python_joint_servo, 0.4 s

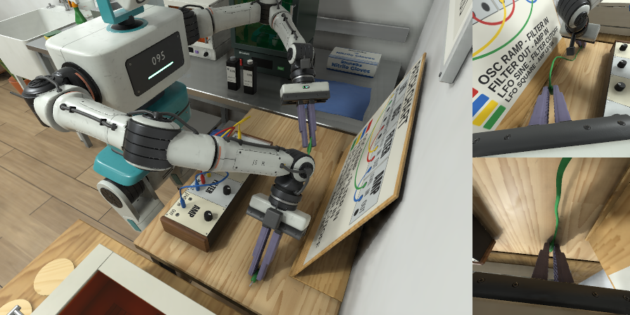R joints 95 7 -126 60 89 -95 -35, 552 -248 18, -4 -63 -77, 100 -7 1, 10. L joints 92 57 -99 108 98 -33 -12, 541 101 128, 40 -65 -64, -85 -53 0, 10. Torso joints 364. Base. Camera 675 -514 657, -37 62 -69, 87 48 -4
right.servo_j([1.664, 0.128, -2.194, 1.054, 1.559, -1.653, -0.616])
right.gripper.move(0.010)
left.servo_j([1.609, 0.994, -1.728, 1.893, 1.719, -0.578, -0.217])
left.gripper.move(0.010)
torso.move(0.364)
base.move(0.000, 0.000, 0.000)

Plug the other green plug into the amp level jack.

right.servo_j([1.731, 0.152, -2.153, 1.093, 1.587, -1.696, -0.611])
right.gripper.move(0.000)
left.servo_j([1.681, 0.998, -1.753, 1.906, 1.742, -0.597, -0.185])
left.gripper.move(0.000)
torso.move(0.360)
